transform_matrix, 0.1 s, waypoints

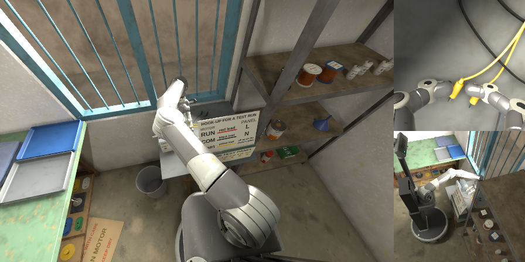R 735 144 6, -10 -2 -99, -98 -14 11, 18, tips 0 -22 158, 30 125 157, 0 19 160, -30 125 157. Base. Camera 12 147 869, 58 -8 -81, -13 -99 0
matrix: 0.143 -0.984 -0.105 0.735 -0.990 -0.142 -0.017 0.144 0.002 0.106 -0.994 0.006; gripper: 0.018; thumb: 0.000 -0.022 0.158; index: 0.030 0.125 0.157; middle: 0.000 0.019 0.160; ring: -0.030 0.125 0.157
base: 0.000 0.000 0.000

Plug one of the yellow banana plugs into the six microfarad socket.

matrix: 0.159 -0.981 -0.112 0.736 -0.987 -0.158 -0.018 0.144 0.000 0.113 -0.994 0.005; gripper: 0.006; thumb: 0.000 -0.017 0.158; middle: 0.000 0.011 0.160
base: 0.000 0.000 0.001
